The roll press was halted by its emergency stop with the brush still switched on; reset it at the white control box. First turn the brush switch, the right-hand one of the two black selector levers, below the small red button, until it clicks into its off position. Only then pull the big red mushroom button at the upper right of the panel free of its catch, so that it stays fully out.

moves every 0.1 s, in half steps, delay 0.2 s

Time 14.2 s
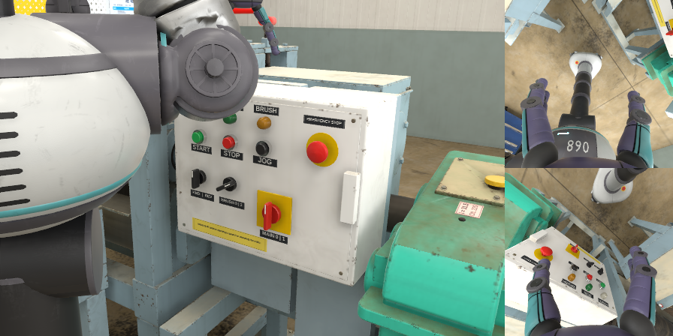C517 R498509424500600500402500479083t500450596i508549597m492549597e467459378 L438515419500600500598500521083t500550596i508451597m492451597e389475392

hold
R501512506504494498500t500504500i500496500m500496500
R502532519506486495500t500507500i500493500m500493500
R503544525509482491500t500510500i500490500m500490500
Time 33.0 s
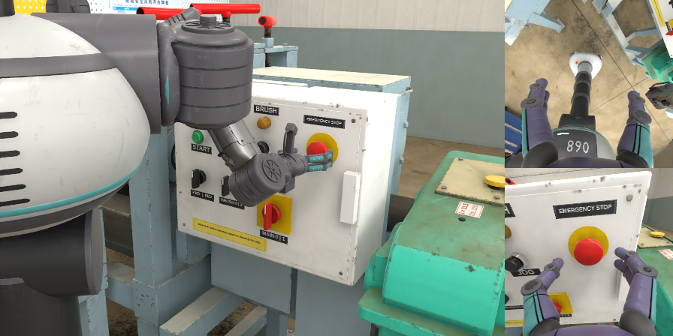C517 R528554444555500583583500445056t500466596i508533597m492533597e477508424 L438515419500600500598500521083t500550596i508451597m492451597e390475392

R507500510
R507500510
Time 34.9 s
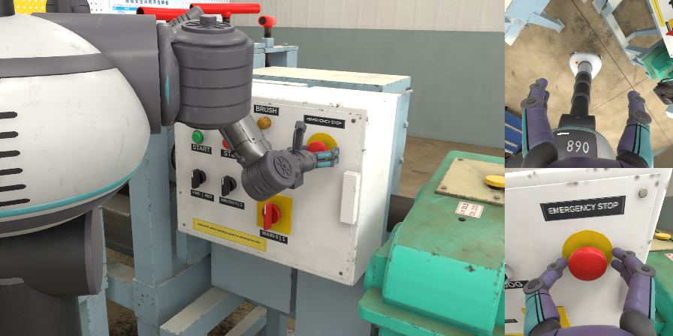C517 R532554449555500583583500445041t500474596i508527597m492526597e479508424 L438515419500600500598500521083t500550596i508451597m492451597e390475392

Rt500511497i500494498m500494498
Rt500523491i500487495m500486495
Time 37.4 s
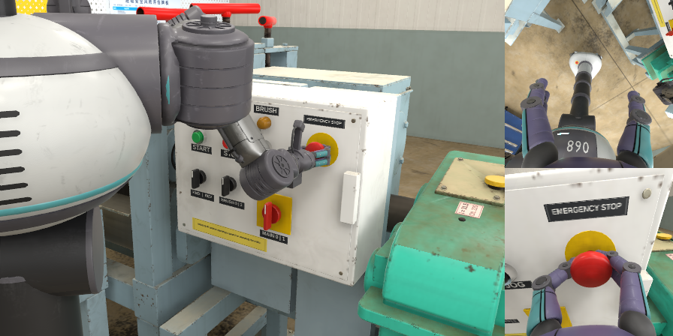C517 R531554450555500584584500445016t500484595i508511595m492513595e478508424 L438515420500600500598500521083t500550596i508451597m492451597e390475392

R493500481t500513496i500496499m500493498
R493500481t500512496i500497499m500494498
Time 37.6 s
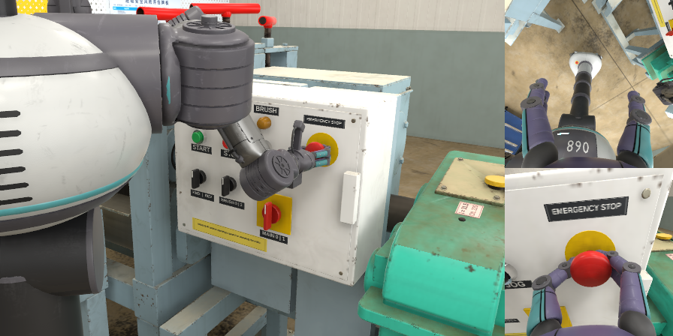C517 R531554449555500584584500445017t500484595i508511595m492513596e478508424 L438515420500600500598500521083t500550596i508451597m492451597e390475392

R492500479t500511497i500497499m500495498
Rt500510497i500498499m500496499
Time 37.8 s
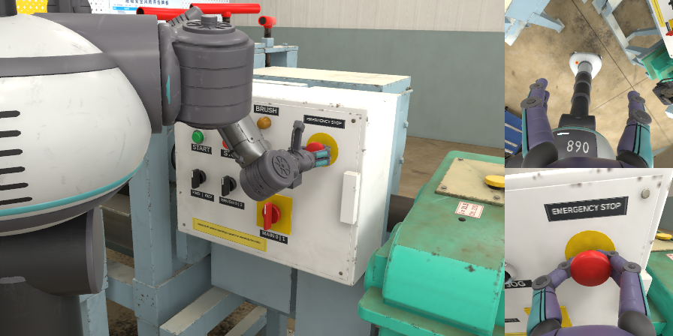C517 R531554449555500584584500445019t500483595i508512596m492514596e478508424 L438515420500600500598500521083t500550596i508451597m492451597e390475392

Rt500509497i500498499
Rt500508498i500499499m500496499
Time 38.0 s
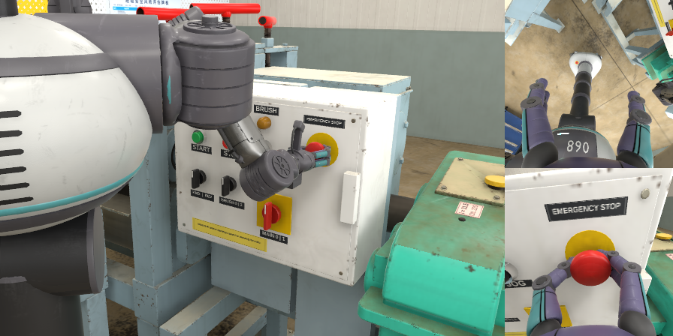C517 R531554449554500584584500446020t500482596i508513596m492515597e478508424 L438515420500600500598500521083t500550596i508451597m492451597e390475392

Rm500496499
hold
R498496496500500500500t500508497i500498499m500496498
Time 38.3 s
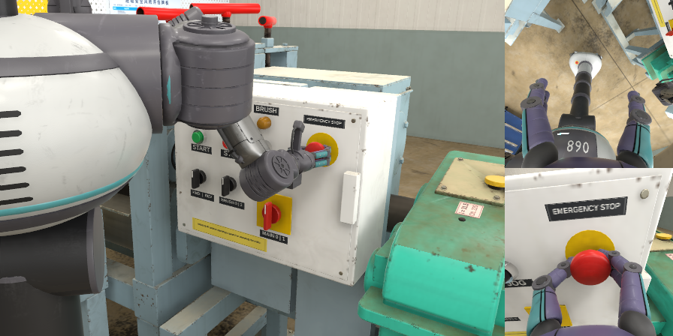C517 R531554449554500584584500446022t500481596i508514596m492515597e478508424 L438515420500600500598500521083t500550596i508451597m492451597e389475392

hold
hold
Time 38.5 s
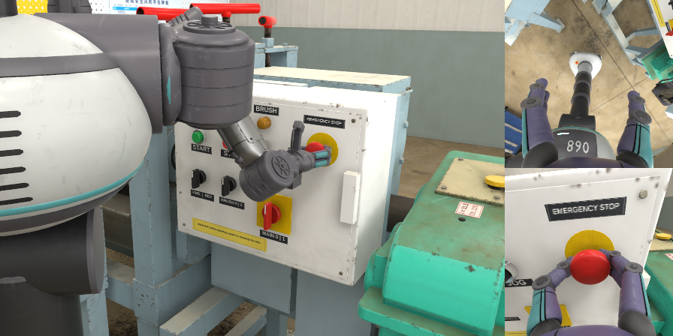C517 R531554449554500584584500446022t500482596i508514596m492515597e478508424 L438515420500600500598500521083t500550596i508451597m492451597e389475392

hold
R498498492
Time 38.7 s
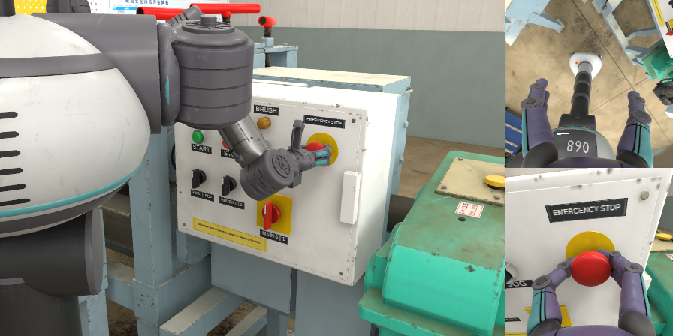C517 R531554449554500584584500446021t500482596i508514596m492515596e478508424 L438515419500600500598500521083t500550596i508451597m492451597e389475392

hold
R499498498
hold
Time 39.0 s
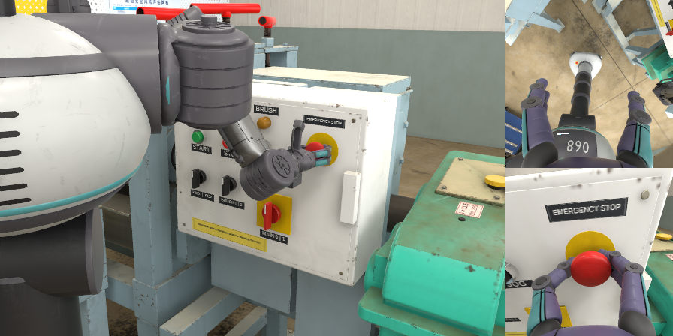C517 R531554449554500584584500446021t500482596i508514596m492515596e478508424 L438515420500600500598500521083t500550596i508451597m492451597e390475392

hold
hold
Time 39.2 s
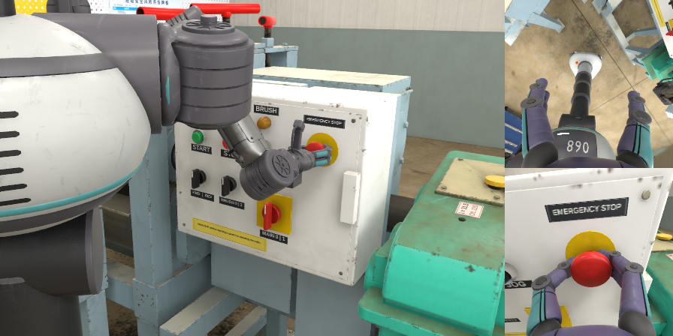C517 R531554449554500584584500446020t500483595i508514596m492515596e478508424 L438515419500600500598500521083t500550596i508451597m492451597e390475392

R499498498
hold
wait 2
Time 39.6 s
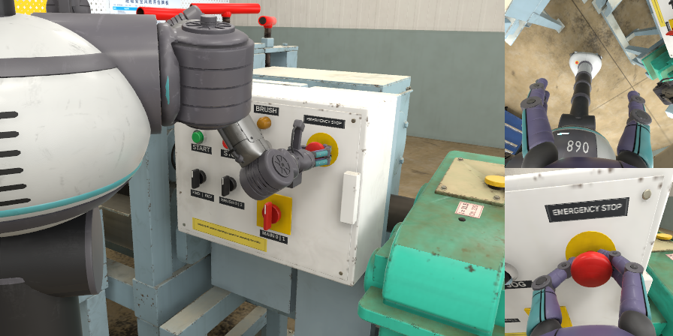C517 R531554449555500584584500445021t500482595i508514596m492516596e478508424 L438515419500600500598500521083t500550596i508451597m492451597e390475392

Rt500504499m500497499
Rt500501500i500499500m500499500
Rt500499500i500501500m500501500
hold
Rt500499500i500501500m500501500
Rt500499500i500502500m500501500
Rt500497500i500503500m500503500
Rt500492500i500508500m500508500
Rt500489500i500512501m500513500
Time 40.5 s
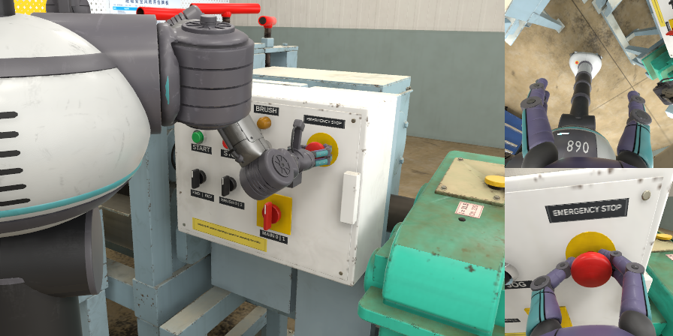C517 R531554449554500584584500446024t500481595i508516596m492518596e478508424 L438515419500600500598500521083t500550596i508451597m492451597e390475392

R500500500t500488500i500514500m500513500
Rt500490500i500513500m500511500
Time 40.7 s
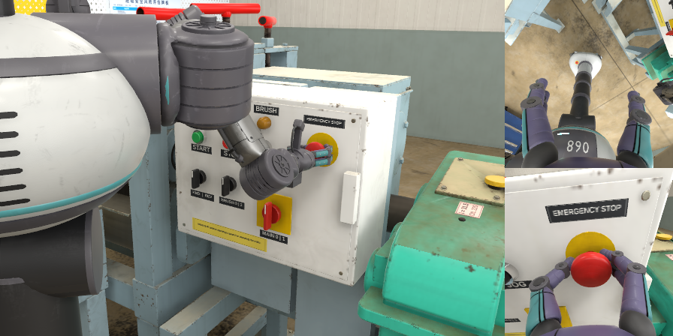C517 R531554449554500584584500446032t500477595i508519596m492521596e478508424 L438515419500600500598500521083t500550596i508451597m492451597e390475392

hold
Ri500505500
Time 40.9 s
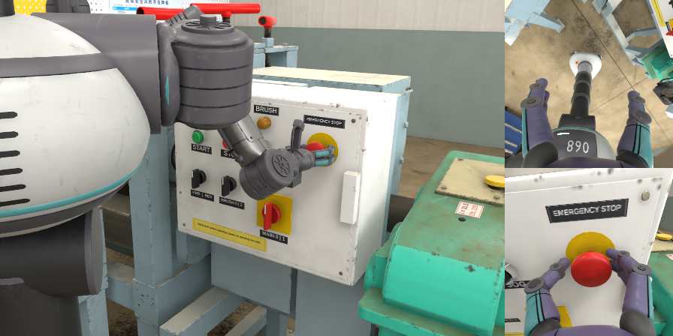C517 R531554449554500584584500446047t500470596i508528597m492529597e478508424 L438515419500600500598500521083t500550596i508451597m492451597e390475392

hold
hold
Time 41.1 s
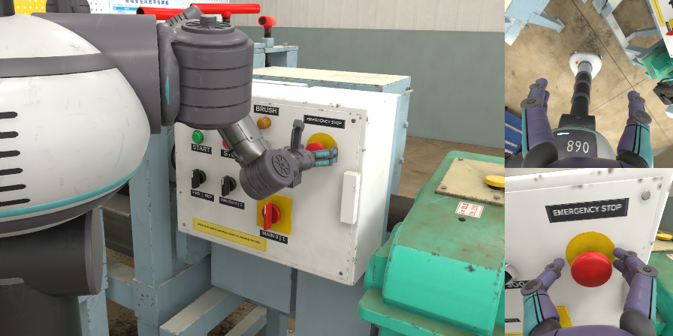C517 R531554449554500584584500446056t500466596i508533596m492533596e478508424 L438515419500600500598500521083t500550596i508451597m492451597e389475392

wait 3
R492502482t500497500i500502500m500503500
R484502466t500494500i500506500m500506500
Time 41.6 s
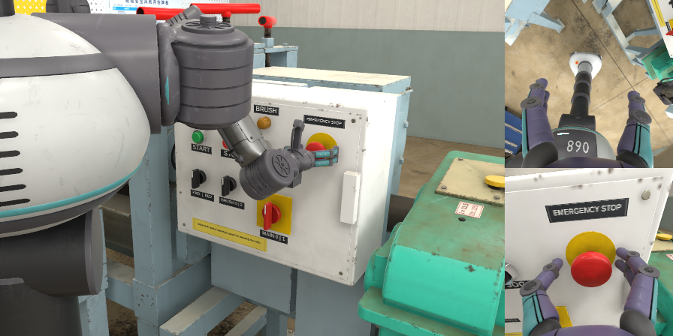C517 R531554449554500584584500446057t500465596i508534596m492534596e478508424 L438515419500600500598500521083t500550596i508451597m492451597e389475392

R480502461t500491500i500509500m500509500
R477500465t500490500i500511500m500511500
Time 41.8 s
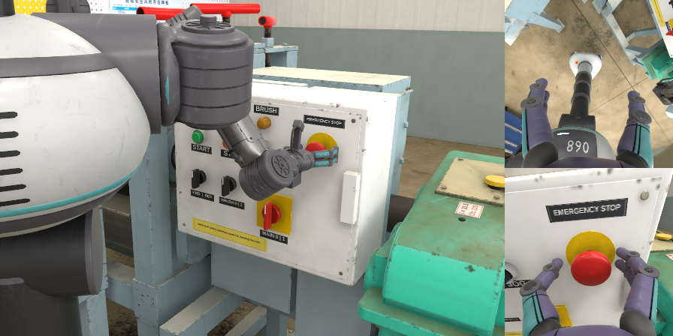C517 R530554447555500584584500445059t500464596i508535597m492535597e477509424 L438515419500600500598500521083t500550596i508451597m492451597e390475392

R475502465t500492501i500510500m500510500
R474504464t500493500i500507500m500507500
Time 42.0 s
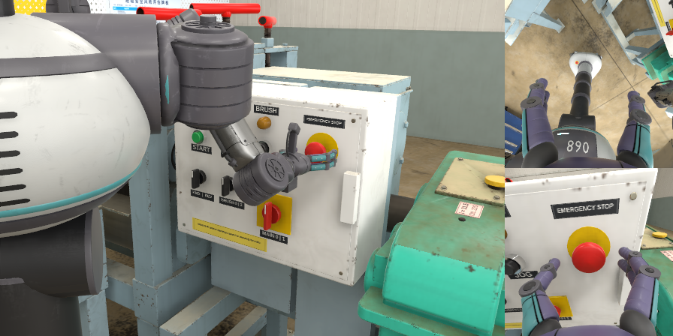C517 R527554443554500584584500446070t500459596i508540597m492541597e475510423 L438515419500600500598500521083t500550596i508451597m492451597e390475392

R471506463
R467508462e486512498
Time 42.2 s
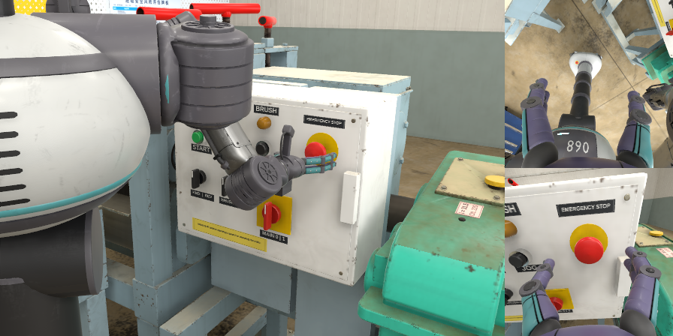C517 R525555439554500584584500446083t500453596i508547597m492547597e474511423 L438515419500600500598500521083t500550596i508451597m492451597e390475392

R466508465e490510498
R469510471e487516495
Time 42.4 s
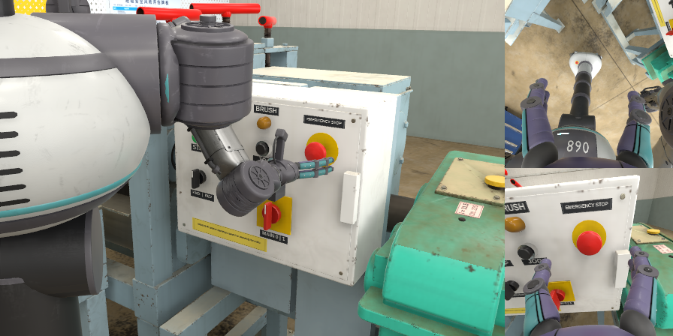C517 R521555435554500584584500446083t500451596i508549597m492549597e472512422 L438515419500600500598500521083t500550596i508451597m492451597e390475392

R472512473e485516496
R474512477
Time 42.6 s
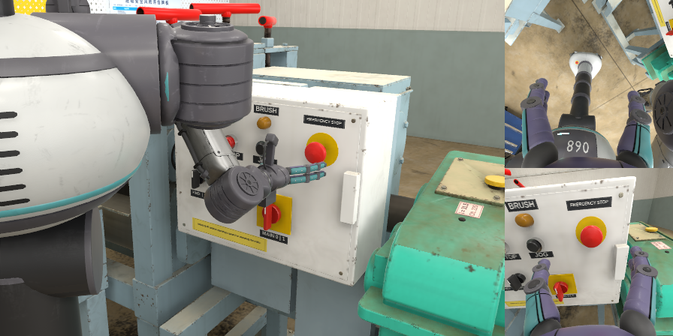C517 R518556431555500584584500445083t500450596i508549597m492549597e471514422 L438515419500600500598500521083t500550596i508451597m492451597e390475392

R479510483
R483510488
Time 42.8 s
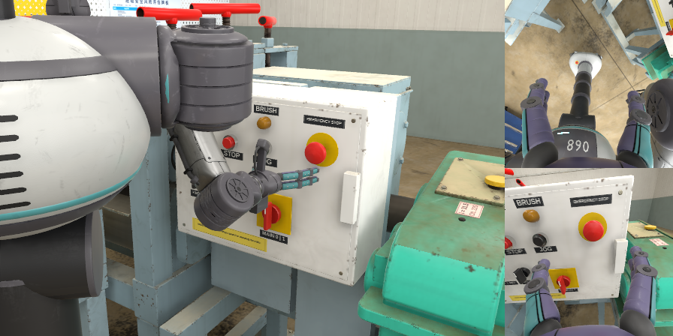C517 R515558429555500584584500445083t500450596i508549597m492549597e469516421 L438515419500600500598500521083t500550596i508451597m492451597e390475392

R490506493
hold
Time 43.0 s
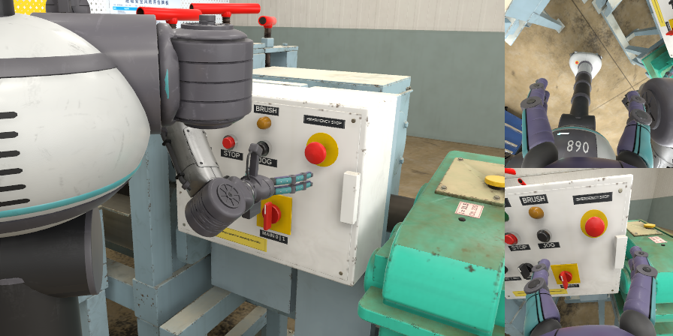C517 R513559427555500584584500445083t500450596i508549597m492549597e468517421 L438515419500600500598500521083t500550596i508451597m492451597e390475392

hold
R500498500
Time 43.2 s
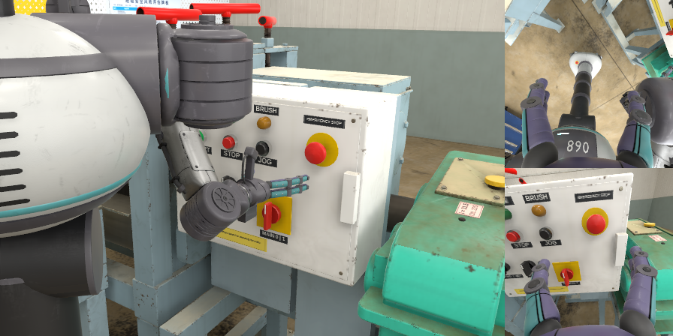C517 R512560427554500584584500446083t500450596i508549597m492549597e468517421 L438515419500600500598500521083t500550596i508451597m492451597e390475392

hold
hold
hold
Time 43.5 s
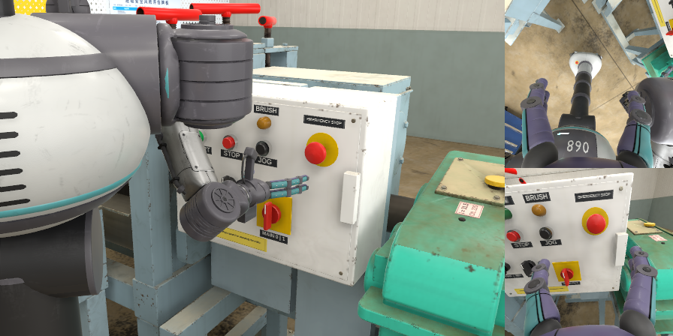C517 R512559427554500584584500446083t500450596i508549597m492549597e468517421 L438515419500600500598500521083t500550596i508451597m492451597e389475392

hold
hold
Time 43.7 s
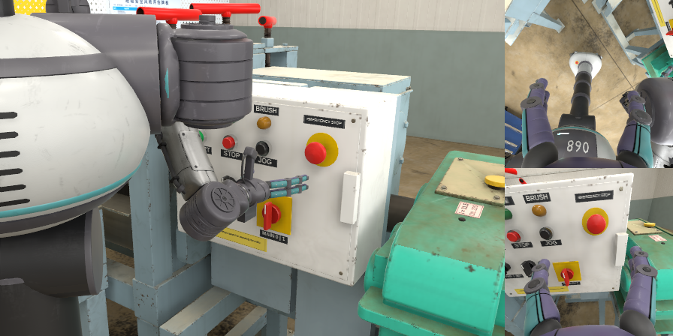C517 R512559427554500584584500446083t500450596i508549597m492549597e468517421 L438515419500600500598500521083t500550596i508451597m492451597e389475392

hold
hold
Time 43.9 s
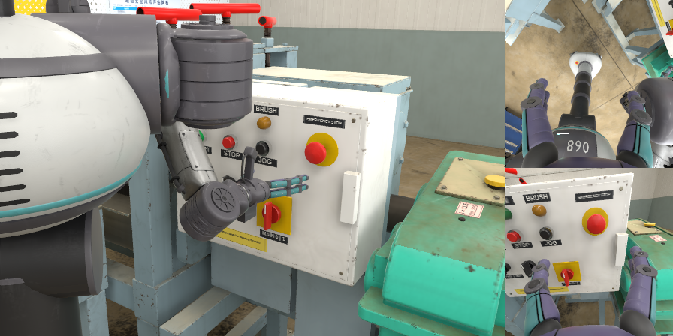C517 R512559427554500584584500446083t500450596i508549597m492549597e468517421 L438515419500600500598500521083t500550596i508451597m492451597e389475392

hold
hold
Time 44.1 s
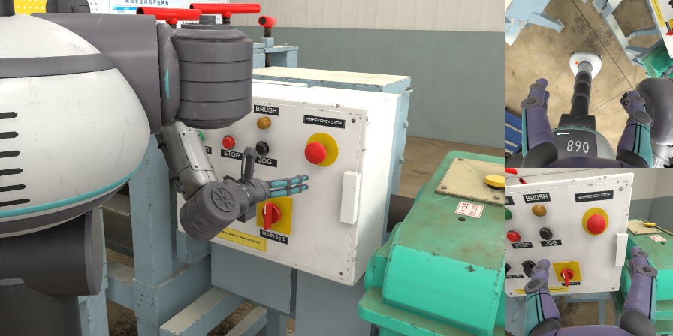C517 R512559427554500584584500446083t500450596i508549597m492549597e468517421 L438515419500600500598500521083t500550596i508451597m492451597e389475392

hold
hold
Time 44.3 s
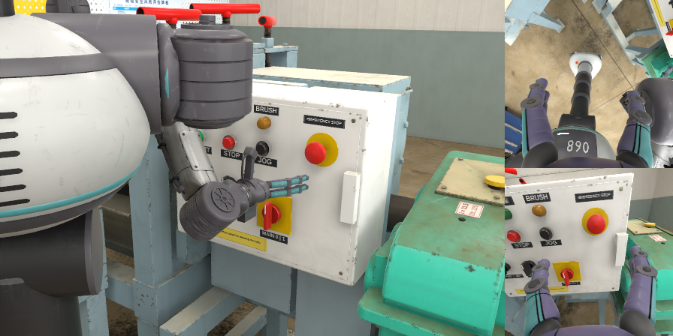C517 R512559427554500584584500446083t500450596i508549597m492549597e468517421 L438515419500600500598500521083t500550596i508451597m492451597e389475392

done
